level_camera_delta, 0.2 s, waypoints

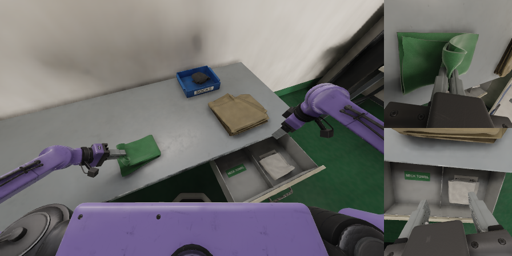R 393 478 295, 0 100 9, 79 -6 61, 70. L -330 572 222, 55 75 35, 63 -66 41, 8. Base. Head 0 57. Camera 1454, 0 84 54, 100 0 0

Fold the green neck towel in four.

R500500501499499500500 L496505498501500499498 B500500500
